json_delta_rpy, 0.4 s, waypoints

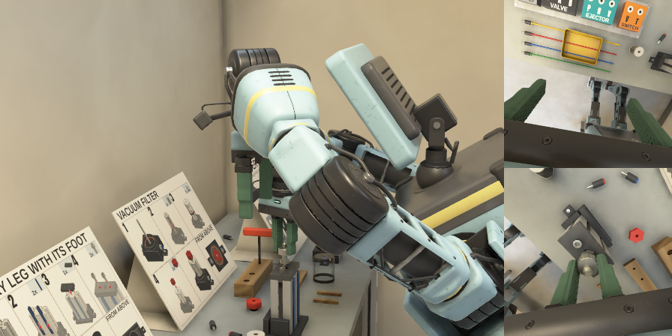R 448 -92 188, 1 0 -100, 90 -45 1, 25. L 411 264 385, 0 -1 -100, 0 -100 1, 110. Base. Camera 110 1341 679, 27 -94 -21, -96 -27 -2

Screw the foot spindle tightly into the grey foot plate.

{"right": {"position": {"x": -0.4, "y": 0.0, "z": -6.4}, "rotation": {"roll": 0.1, "pitch": 0.1, "yaw": 0.0}, "grip": 0.00}, "left": {"position": {"x": -0.2, "y": -0.1, "z": 0.0}}, "base": {"forward": -0.2, "left": -0.1, "turn_left": 0.0}}
